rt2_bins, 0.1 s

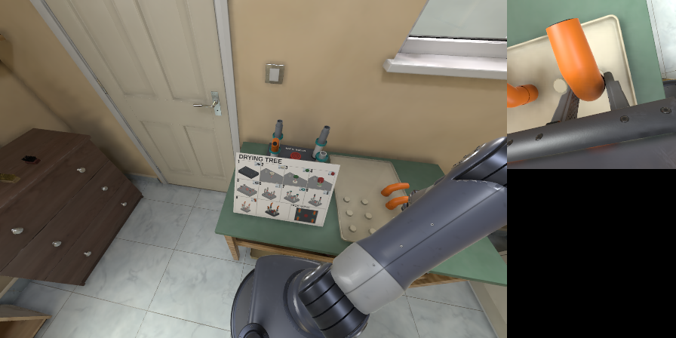R 367 -422 82, 1 -41 -91, -100 -2 0, 37. Base. Head 10 51. Camera 16 164 769, 63 11 -77, 17 -99 0

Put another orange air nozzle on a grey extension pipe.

0 136 140 141 128 128 136 192 128 128 128 128 128
